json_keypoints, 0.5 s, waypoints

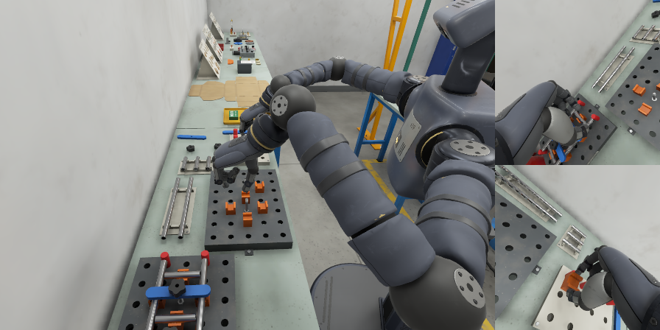R 608 -118 992, 0 -1 -100, 93 36 0, 14, tips 15 27 124, 15 66 125, 7 45 63, -10 41 57, -22 41 52. L 502 345 1136, 0 0 -100, -100 0 0, 17, tips 15 -25 125, 15 -69 125, 7 -43 75, -10 -40 66, -22 -39 60. Base. Camera 345 775 1504, 24 -79 -57, -95 -30 1
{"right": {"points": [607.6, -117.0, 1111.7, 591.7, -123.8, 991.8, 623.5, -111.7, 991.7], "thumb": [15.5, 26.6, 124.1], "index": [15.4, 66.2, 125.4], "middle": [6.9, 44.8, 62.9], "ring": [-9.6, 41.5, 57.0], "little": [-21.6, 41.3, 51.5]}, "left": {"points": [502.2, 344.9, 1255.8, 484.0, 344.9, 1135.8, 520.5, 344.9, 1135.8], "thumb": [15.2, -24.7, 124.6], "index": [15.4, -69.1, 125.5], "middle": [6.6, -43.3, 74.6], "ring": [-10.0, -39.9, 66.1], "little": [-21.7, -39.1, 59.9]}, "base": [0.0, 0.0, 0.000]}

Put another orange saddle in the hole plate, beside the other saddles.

{"right": {"points": [609.6, 8.1, 1112.2, 600.4, 3.8, 992.2, 619.3, 11.0, 992.2], "thumb": [16.6, 41.2, 120.4], "index": [17.4, 51.5, 121.4], "middle": [6.9, 45.2, 62.1], "ring": [-10.6, 42.6, 55.8], "little": [-21.3, 41.3, 51.4]}, "left": {"points": [502.2, 345.2, 1255.6, 484.1, 345.2, 1135.6, 520.4, 345.2, 1135.6], "thumb": [15.2, -24.3, 124.9], "index": [15.4, -69.5, 125.8], "middle": [6.6, -43.3, 74.7], "ring": [-10.1, -40.0, 66.9], "little": [-21.3, -39.1, 60.2]}}
